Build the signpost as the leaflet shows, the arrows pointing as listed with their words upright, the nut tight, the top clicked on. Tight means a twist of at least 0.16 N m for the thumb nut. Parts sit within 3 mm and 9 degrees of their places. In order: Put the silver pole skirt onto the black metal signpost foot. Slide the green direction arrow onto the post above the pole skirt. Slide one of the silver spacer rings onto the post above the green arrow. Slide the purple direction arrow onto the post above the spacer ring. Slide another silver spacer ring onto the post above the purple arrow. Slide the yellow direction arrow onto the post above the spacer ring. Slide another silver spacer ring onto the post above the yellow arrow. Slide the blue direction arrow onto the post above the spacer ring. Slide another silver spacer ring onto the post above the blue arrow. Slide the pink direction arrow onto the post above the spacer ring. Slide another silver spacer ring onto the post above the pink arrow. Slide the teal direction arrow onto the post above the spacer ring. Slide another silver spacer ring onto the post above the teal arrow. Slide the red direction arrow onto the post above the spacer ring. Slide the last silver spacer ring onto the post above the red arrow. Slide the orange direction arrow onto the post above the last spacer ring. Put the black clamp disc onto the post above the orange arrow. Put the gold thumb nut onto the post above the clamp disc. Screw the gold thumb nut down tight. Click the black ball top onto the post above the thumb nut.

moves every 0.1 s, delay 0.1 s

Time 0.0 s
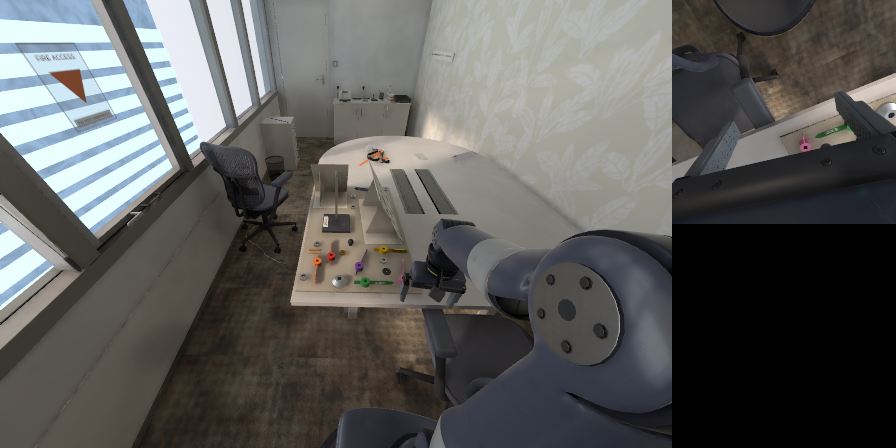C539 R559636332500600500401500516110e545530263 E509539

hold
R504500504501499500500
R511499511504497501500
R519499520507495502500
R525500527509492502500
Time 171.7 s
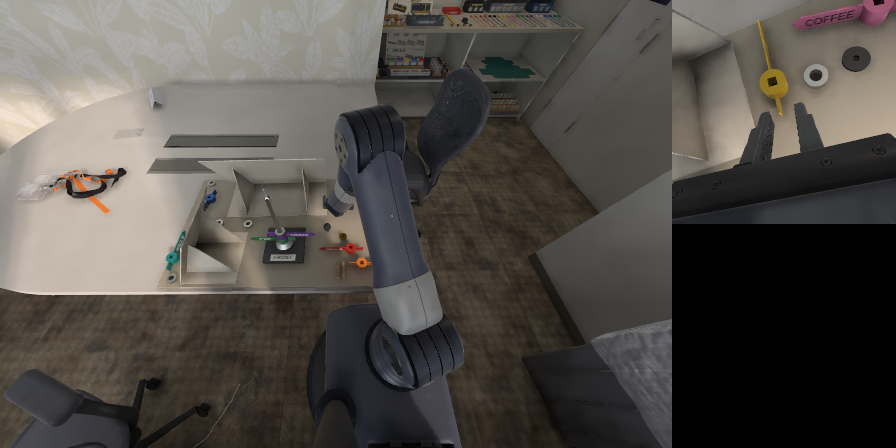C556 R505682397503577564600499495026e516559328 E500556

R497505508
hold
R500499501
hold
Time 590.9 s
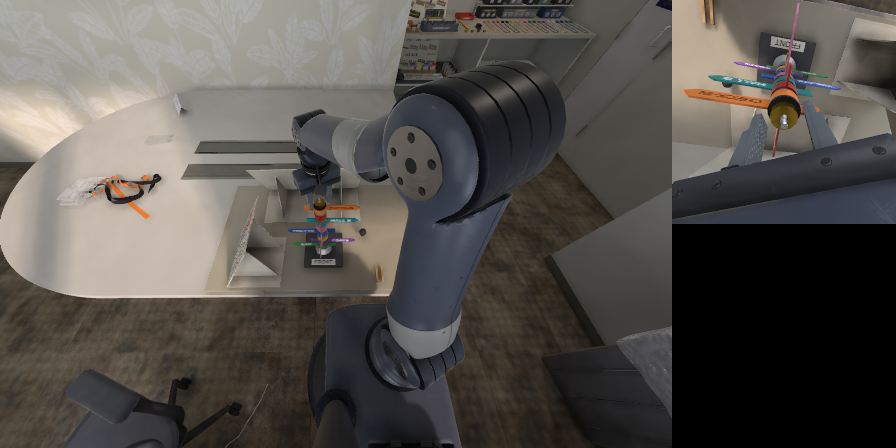C557 R488628352500600501411501455043e524529286 E500556

hold
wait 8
R501492499
R501484499
R502475500
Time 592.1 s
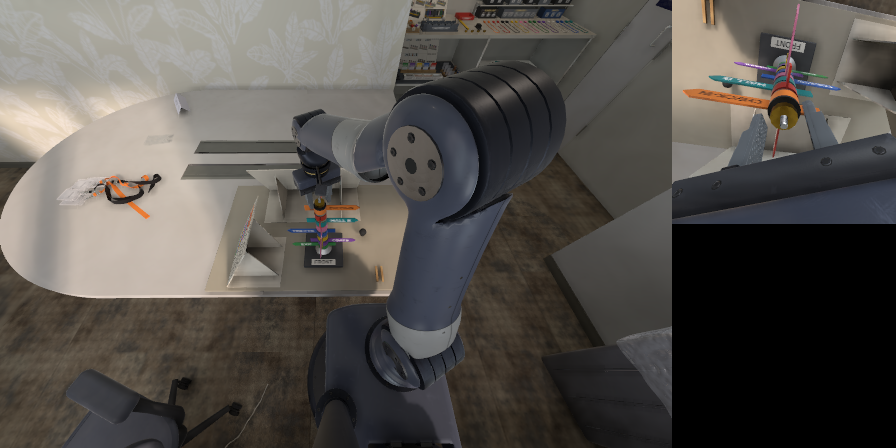C556 R490625352500600501411501455043e526528285 E500556

R504470501500498501500
R512472504499492502500
R520478507498487502500
R524487509499485503500
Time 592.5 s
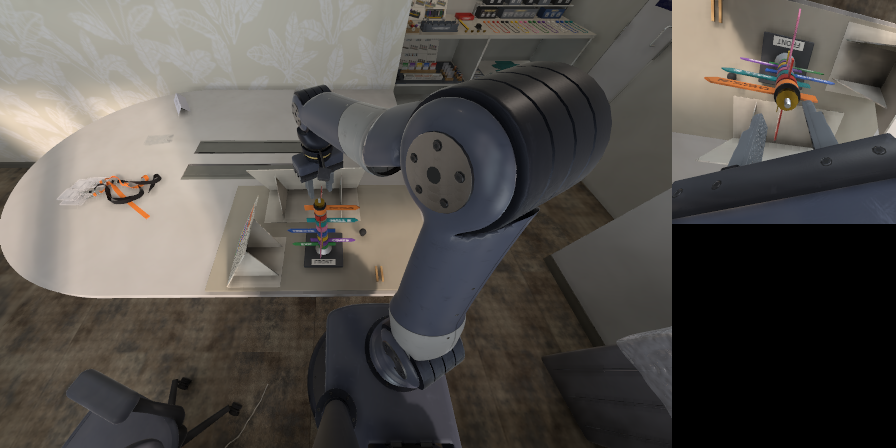C557 R491614353498600501415499448043e528527281 E500556

R525495509499483503500
R525500509499483504500
R525501510500484504500
R525500510500484504500
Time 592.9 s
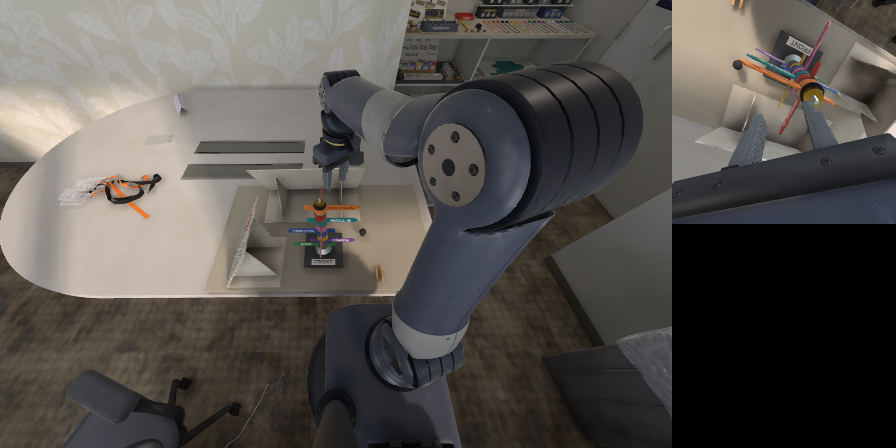C557 R502612357492600498430493429043e531527282 E500556

R524500509501484504500
R524501509502484504500
R525501509502483504505
R525501510502483504500
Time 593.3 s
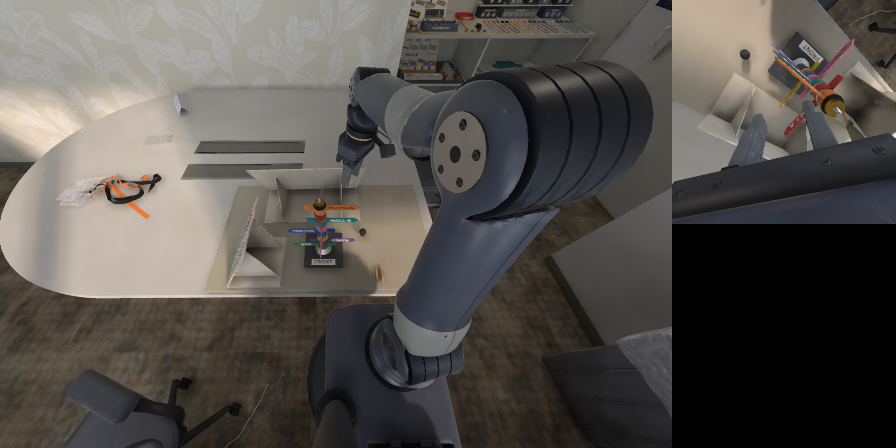C556 R514612362487599497450491414044e536527285 E500556

R525501510503484505497
R523501509504485505500
R524501509504484504500
R524503509505484504500
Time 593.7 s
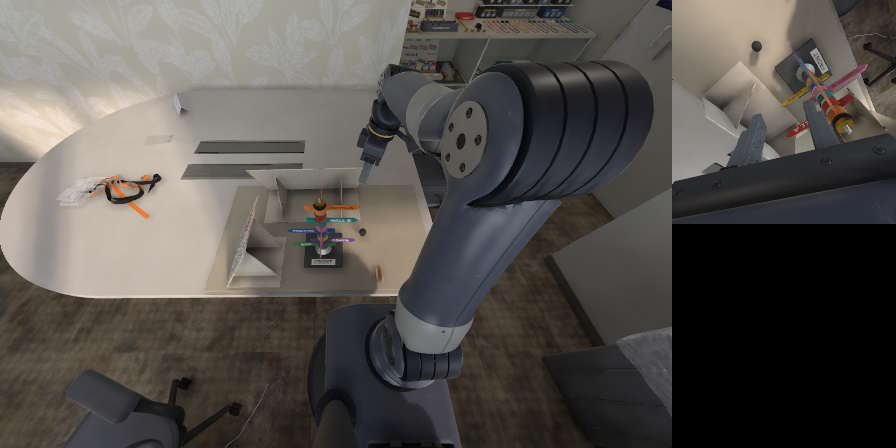C556 R524613366480598498473492404045e539528288 E500556

R523508510505485504500
R520520508505486504500
R516531506505488504505
R509540503503493503500
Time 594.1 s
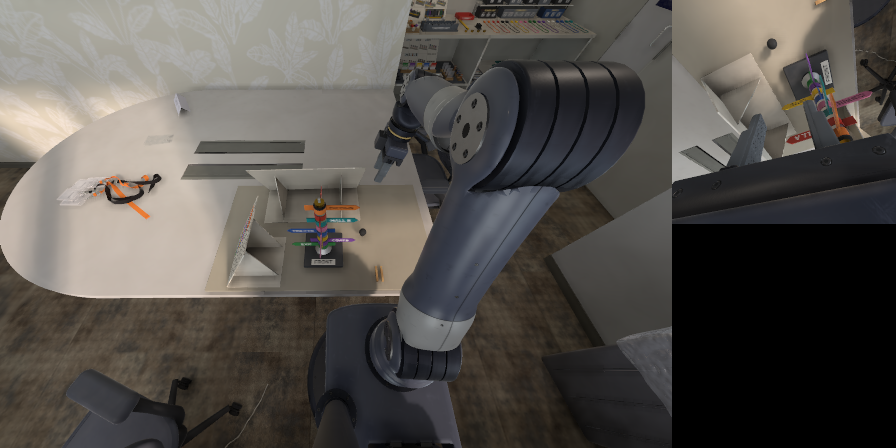C557 R532619370474597500495498400045e541530293 E500556

R503545501
R500546500
R499547499501500500500
R499547499
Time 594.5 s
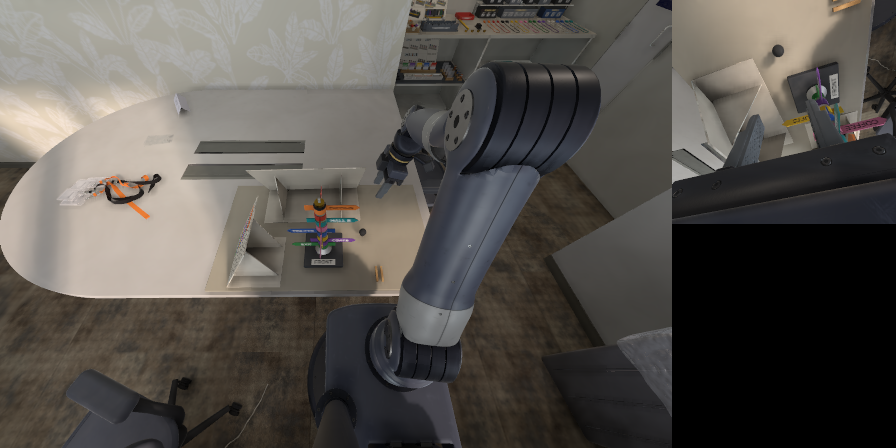C556 R535639371472596500500500400050e544534303 E500556

R499547500
R499546500500500499500
R498547500
R496546500
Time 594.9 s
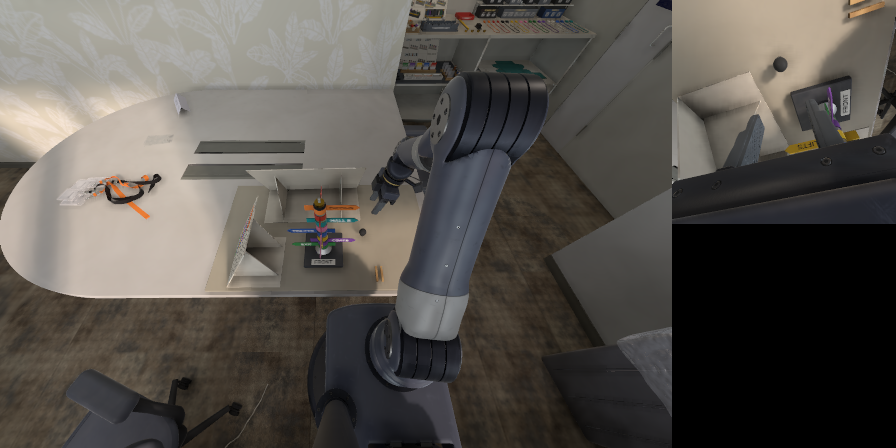C556 R534660371473596500500500400050e544542316 E500556

R494545499
R493539499
R493534499500500499500
R494527499
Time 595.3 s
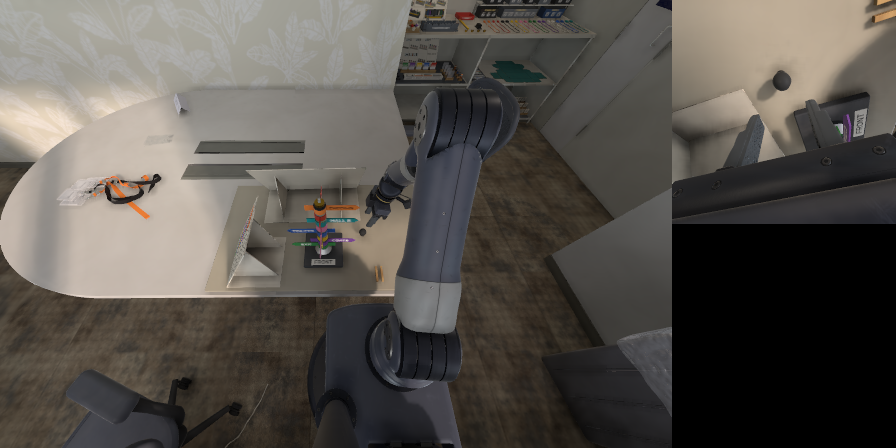C556 R531678371473596500500500400050e543552326 E500556

R495521499
R497514499
R498510499
hold
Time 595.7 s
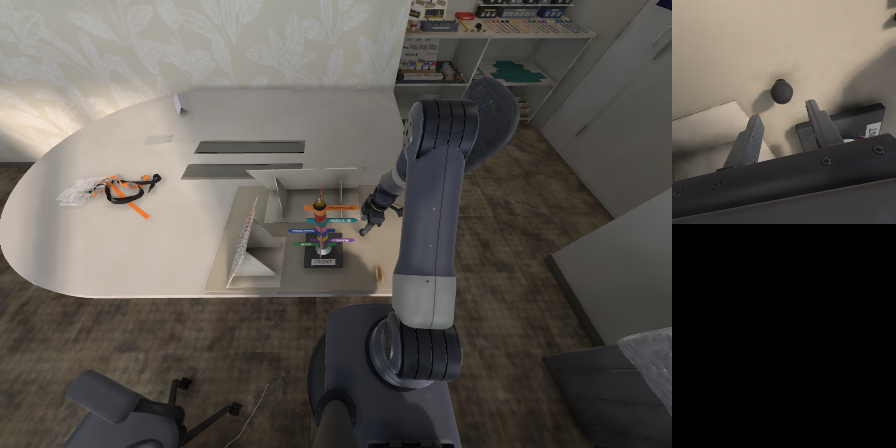C556 R529687371474597500500500400050e543556331 E500556

R500501500
hold
hold
R501503499500501500503
